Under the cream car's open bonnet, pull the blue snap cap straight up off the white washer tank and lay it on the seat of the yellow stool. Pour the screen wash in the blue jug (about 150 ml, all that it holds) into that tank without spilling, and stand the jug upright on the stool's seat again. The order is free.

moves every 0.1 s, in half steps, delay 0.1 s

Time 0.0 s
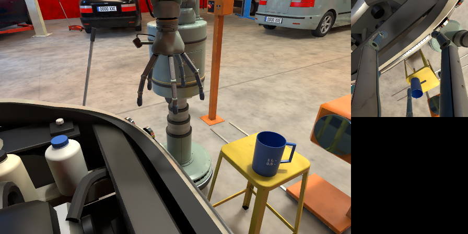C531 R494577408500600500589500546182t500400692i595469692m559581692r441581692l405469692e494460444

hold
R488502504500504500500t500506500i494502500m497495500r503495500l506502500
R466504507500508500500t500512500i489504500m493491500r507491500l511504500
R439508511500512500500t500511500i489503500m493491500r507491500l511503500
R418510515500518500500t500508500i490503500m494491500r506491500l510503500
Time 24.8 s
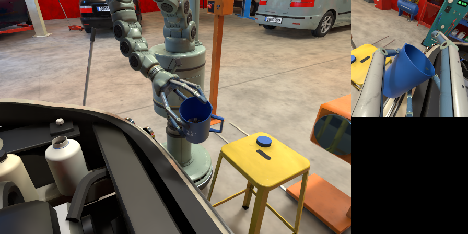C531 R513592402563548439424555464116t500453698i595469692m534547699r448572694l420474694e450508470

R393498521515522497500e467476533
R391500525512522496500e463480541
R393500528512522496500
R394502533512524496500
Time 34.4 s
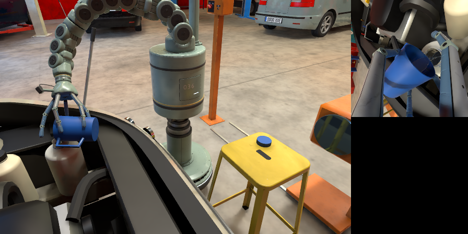C531 R394621430519572434518564575116t500455698i595469692m534547699r448571694l421474694e407524499

hold
R498500501501500497500
R498498501
R497498499498500497500
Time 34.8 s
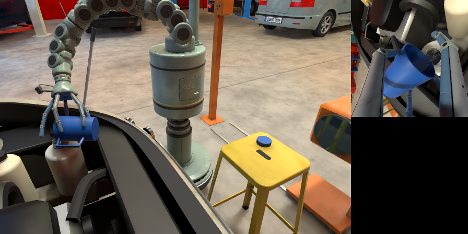C531 R394621430521572434519563575116t500455698i595469692m534547699r448571694l421474694e406524499

R499498498499500496500
R498498501
R498498501501500497500
R498500501499502496500
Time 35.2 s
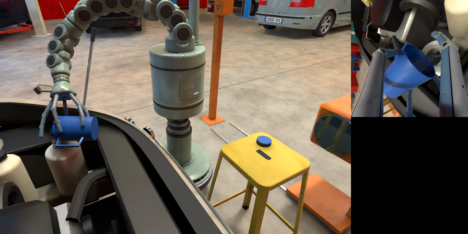C531 R393621429522572434520563575116t500455698i595469692m534547699r448571694l421474694e405525499

R498500501
R497498499501500497500
R496498501499500496500
R496498501499500496500
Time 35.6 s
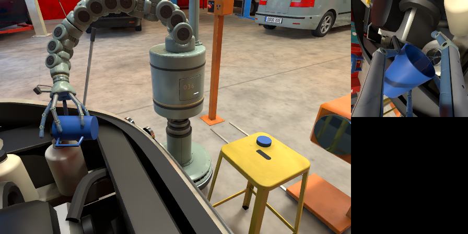C531 R393621429524571434522563575115t500455698i595469692m534547699r448571694l421474694e405526500

R496496501499500496500
R497496499501500494500
R497498499500500493500
R497498499499500491500
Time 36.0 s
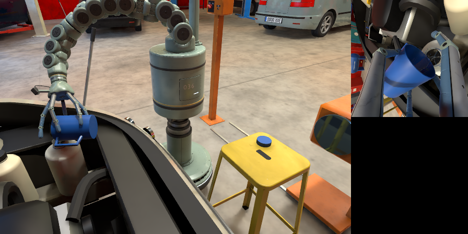C531 R392620430526570434524562575115t500455698i595469692m534547699r448571694l421474694e403528501

R494498499499500488500
R492496498501500487500
R492496498500500486500
R489496498499502484500
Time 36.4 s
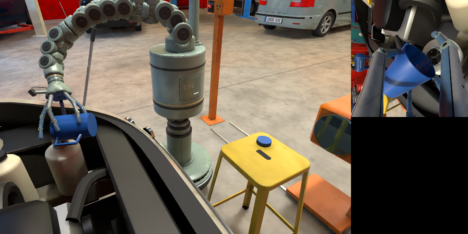C531 R392620429532568434528559575115t500455698i595469692m534547699r448571694l420474694e401532501

R491500501500502483500
R491498501499500488500
R496500501499500491500
hold
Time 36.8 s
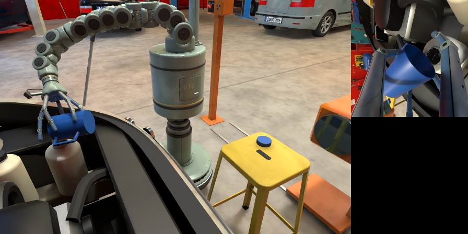C531 R390619429539565435534556576115t500455698i595469692m534547699r448571694l420474694e398540502

hold
hold
hold
hold
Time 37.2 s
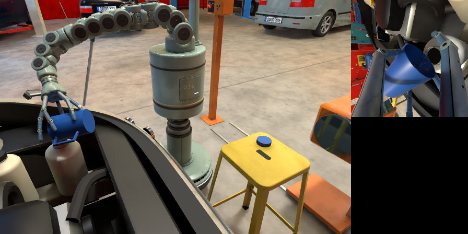C531 R390619429540564434536555575115t500455698i595469692m534547699r448571694l420474694e398542503

hold
hold
hold
R500500500
